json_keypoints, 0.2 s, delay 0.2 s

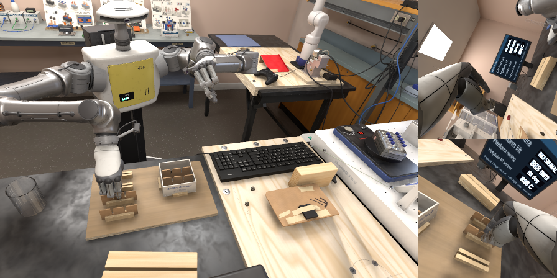R 629 -308 60, 8 -3 -100, 89 -46 9, 0, tips 17 42 135, 18 59 136, 7 47 80, -11 43 71. L 659 5 308, 80 -12 -59, -34 72 -60, 9, tips 16 -32 134, 17 -69 135, 7 -47 81, -11 -43 72. Base. Camera 1118 -436 657, -56 55 -62, 64 76 9
{"right": {"points": [618.8, -303.7, 179.3, 619.7, -303.2, 58.9, 637.5, -312.3, 60.7], "thumb": [17.1, 42.3, 134.9], "index": [17.8, 59.0, 136.2], "middle": [6.8, 47.0, 80.4], "ring": [-11.0, 43.2, 71.4]}, "left": {"points": [563.0, 18.5, 379.5, 653.7, 15.1, 299.7, 663.6, -6.0, 317.2], "thumb": [15.6, -32.4, 134.0], "index": [16.7, -68.7, 135.2], "middle": [6.6, -46.8, 80.6], "ring": [-10.6, -43.5, 71.8]}, "base": [0.0, 0.0, 0.000]}

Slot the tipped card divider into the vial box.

{"right": {"points": [620.2, -309.2, 222.7, 619.9, -303.3, 102.4, 637.5, -312.6, 103.6], "thumb": [18.1, 54.1, 130.7], "index": [19.6, 48.3, 131.9], "middle": [6.9, 47.0, 76.2], "ring": [-11.0, 43.2, 67.1]}, "left": {"points": [562.5, 19.0, 368.2, 653.0, -10.3, 293.6, 657.4, -31.2, 312.7], "thumb": [15.4, -32.6, 133.9], "index": [16.5, -69.2, 135.3], "middle": [6.5, -46.8, 79.9], "ring": [-10.6, -43.2, 71.2]}, "base": [0.0, -0.1, 0.000]}
